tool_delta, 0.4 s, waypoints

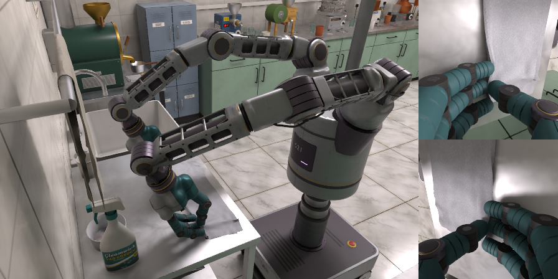R -202 794 1079, 38 90 19, -82 43 -39, 0, tips 0 -14 231, 37 5 233, 0 11 236, -37 0 233. L -49 792 746, 38 91 18, 82 -42 39, 0, tips 0 14 231, 37 -3 233, 0 -12 236, -37 -2 233. Camera 1695, 0 52 86, 100 0 0

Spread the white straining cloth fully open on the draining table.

R500487459484500500501t500507497i500501500m500492497r500501500 L500513459515500500500t500494497i500500500m500510496r500500500
